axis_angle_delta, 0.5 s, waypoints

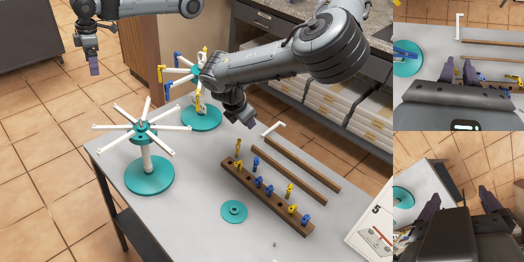R 608 -210 1024, 9 0 -100, 0 -100 0, 94. L 208 204 952, -50 -19 -84, -20 97 -10, 26. Base. Camera 643 820 1594, -28 -68 -68, -92 39 0

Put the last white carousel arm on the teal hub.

right position: 0.0 0.0 0.0
left position: -9.7 -2.9 -8.3; rotation: 0.19 0.78 0.60 12.7
base: 0.0 0.0 0.0
